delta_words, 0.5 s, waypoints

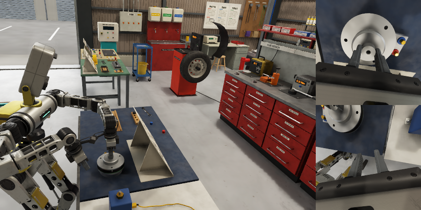R -296 709 845, 21 93 30, 61 12 -78, 29. L -212 778 1021, 0 100 0, -27 0 96, 31. Base. Camera 886, 3 41 91, 100 -6 0

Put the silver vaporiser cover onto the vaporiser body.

R right 0 L left 1 down 6 away 1 close 10 B500500500
